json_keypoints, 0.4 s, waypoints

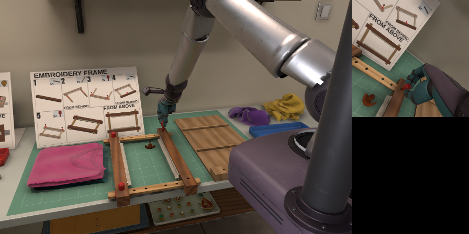R 697 108 77, 3 0 -100, 99 -10 2, 9, tips 15 32 124, 24 58 125, 6 54 125, -10 43 56, -22 42 51. Base. Camera -244 441 538, 85 -35 -40, -37 -93 2
{"arm": {"points": [694.1, 107.3, 197.4, 682.6, 109.3, 77.1, 711.5, 106.3, 77.8], "thumb": [15.2, 32.2, 123.8], "index": [24.3, 58.2, 125.0], "middle": [6.5, 54.4, 125.1], "ring": [-10.0, 43.2, 55.9], "little": [-22.0, 41.8, 50.5]}, "base": [0.0, 0.0, 0.000]}

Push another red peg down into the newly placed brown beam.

{"arm": {"points": [693.8, 108.4, 192.3, 686.9, 110.0, 72.1, 706.8, 107.9, 72.6], "thumb": [17.0, 42.4, 120.8], "index": [22.3, 49.9, 122.0], "middle": [6.4, 52.1, 124.0], "ring": [-10.1, 43.5, 55.8], "little": [-21.3, 41.0, 51.2]}, "base": [-0.1, -0.1, 0.000]}
